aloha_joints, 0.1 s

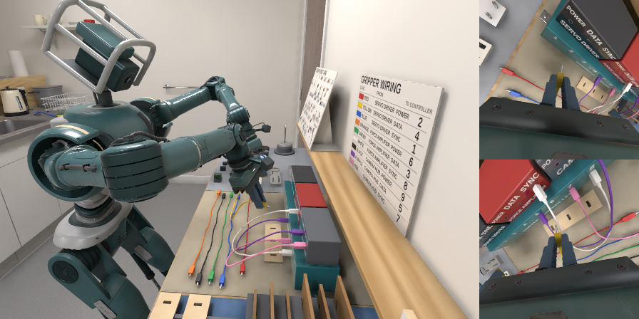R joints 107 37 -102 111 -97 72 -81, 486 -100 122, 36 11 -93, -35 -91 -24, 11. L joints 114 37 -112 113 -96 61 -79, 490 97 124, 40 -16 -90, 32 -90 31, 11. Torso joints 358. Base. Camera 492 -765 506, -9 93 -36, 100 9 -1
[1.996, 0.645, -1.947, 1.967, -1.676, 1.066, -1.378, 0.10, 1.864, 0.647, -1.781, 1.939, -1.698, 1.248, -1.410, 0.10, 0.358, 0.000, 0.000, 0.000]

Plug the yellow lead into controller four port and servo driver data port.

[1.968, 0.678, -1.912, 1.900, -1.601, 1.014, -1.641, 0.00, 1.842, 0.597, -1.743, 1.861, -1.667, 1.195, -1.581, 0.00, 0.358, 0.000, 0.000, 0.000]
